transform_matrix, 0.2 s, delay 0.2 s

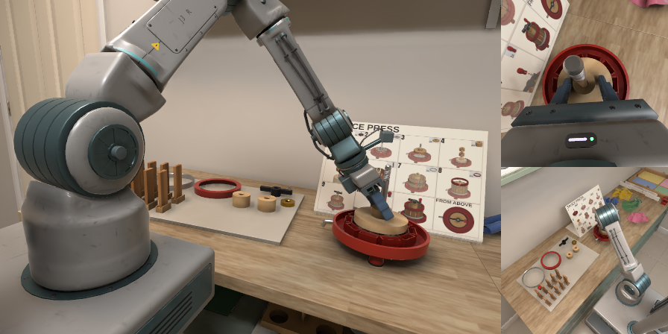R 514 -362 97, 24 -54 -80, -92 -40 0, 53. Base. Camera -193 -337 344, 89 38 -24, 41 -91 4
matrix: 0.318 -0.918 0.237 0.514 -0.739 -0.397 -0.544 -0.362 0.593 -0.002 -0.805 0.097; gripper: 0.053
base: 0.000 0.000 0.000

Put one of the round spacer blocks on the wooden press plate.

matrix: 0.322 -0.918 0.232 0.501 -0.743 -0.397 -0.538 -0.334 0.586 0.001 -0.810 0.136; gripper: 0.058
